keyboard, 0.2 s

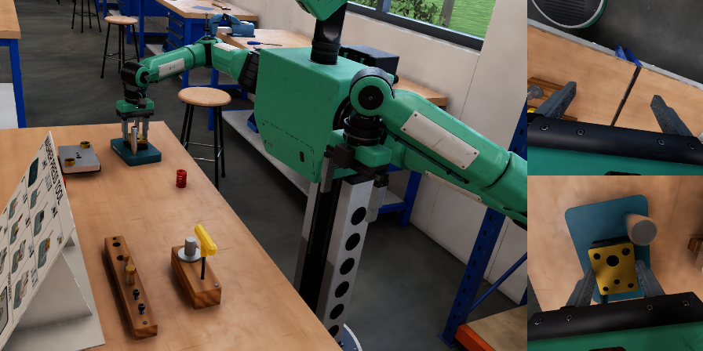R -358 646 1552, 0 100 0, -80 0 -59, 58. L 205 420 809, 0 100 0, 58 0 -81, 110. Base. Camera 1592, 5 43 90, 99 -11 0

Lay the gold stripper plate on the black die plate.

R> f7 s1 x10
